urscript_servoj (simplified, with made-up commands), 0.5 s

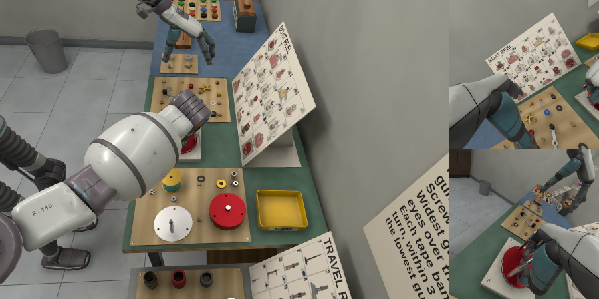R joints 58 33 -69 91 82 -59 -45, 611 -5 35, -1 0 -100, 2 100 0, 1, tips 25 43 133, 27 72 135, 8 56 79. L joints 53 56 -57 119 35 -74 58, 627 226 167, 0 0 -100, -100 0 0, 119, tips 21 14 152, 30 -130 154, 6 -130 154. Torso joints 559. Base. Camera 643 -603 728, 11 62 -78, 99 -7 8
right: servoj([1.0163, 0.5842, -1.1989, 1.5820, 1.4390, -1.0277, -0.7857])
right: rq_move(254)
right: set_thumb([0.025, 0.043, 0.133])
right: set_index([0.027, 0.072, 0.135])
right: set_middle([0.008, 0.056, 0.079])
left: servoj([0.9284, 0.9716, -1.0030, 2.0769, 0.6023, -1.2926, 1.0148])
left: rq_move(0)
left: set_thumb([0.021, 0.014, 0.152])
left: set_index([0.030, -0.130, 0.154])
left: set_middle([0.006, -0.130, 0.154])
set_torso([0.559])
set_base([0.000, 0.000, 0.0000])

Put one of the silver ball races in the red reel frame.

right: servoj([1.0116, 0.5908, -1.2011, 1.5950, 1.4234, -1.0151, -0.7864])
right: rq_move(249)
right: set_thumb([0.025, 0.041, 0.133])
right: set_index([0.027, 0.074, 0.135])
left: servoj([0.9301, 0.9721, -1.0019, 2.0789, 0.6024, -1.2941, 1.0151])
set_base([0.000, 0.000, 0.0001])
